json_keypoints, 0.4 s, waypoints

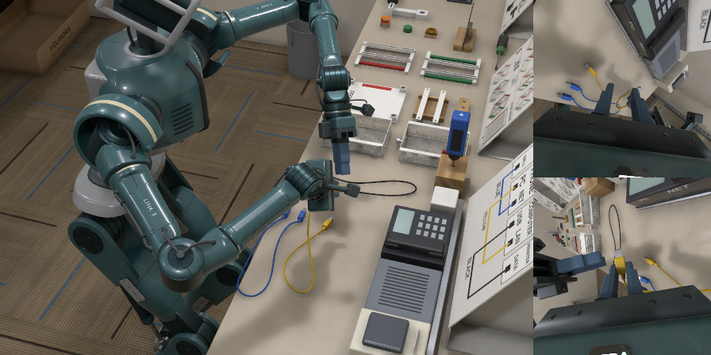R 471 -20 157, 15 75 -65, 25 -66 -71, 15. L 476 44 166, 26 -53 -81, 46 -67 59, 30. Base. Camera 753 -1365 1293, -24 74 -63, 95 31 0
{"right": {"points": [453.6, -109.9, 234.6, 466.9, -8.6, 169.3, 475.7, -31.6, 144.6]}, "left": {"points": [444.6, 107.4, 262.9, 487.9, 27.4, 180.8, 464.9, 60.7, 151.5]}, "base": [0.0, 0.0, 0.000]}

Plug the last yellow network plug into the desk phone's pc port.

{"right": {"points": [453.6, -157.1, 246.0, 468.6, -60.7, 175.4, 473.7, -73.9, 161.3]}, "left": {"points": [444.7, 74.6, 250.4, 488.7, 28.0, 145.8, 450.7, 55.9, 129.4]}, "base": [-0.4, -0.1, 0.000]}
